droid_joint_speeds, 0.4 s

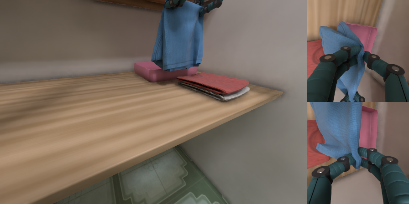R joints 103 59 -43 79 86 -79 8, 682 -150 1069, 46 42 -78, 67 42 62, 2, tips 0 -12 145, 12 6 147, -12 8 147. L joints 139 25 -86 70 -101 99 109, 602 -36 1068, 54 31 -78, 61 50 62, 2, tips 0 15 146, 12 -3 147, -12 -5 147. Torso joints 397. Base. Head 2 28. Camera 189 3 951, 88 3 -47, 3 -100 0

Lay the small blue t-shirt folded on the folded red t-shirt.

[-0.03, -0.03, 0.05, -0.29, 0.01, 0.10, -0.31, 1.00, 0.000, 0.000, 0.000, 0.000, 0.000, 0.000, 0.000, 0.000, 0.000, 0.01, -0.35, -0.07, -0.64, -0.10, -0.09, -0.26, 1.00, 0.000, 0.000, 0.000, 0.000, 0.000, 0.000, 0.000, 0.000, 0.000, 0.000, 0.000, 0.000, 0.000, 0.00, 0.00]
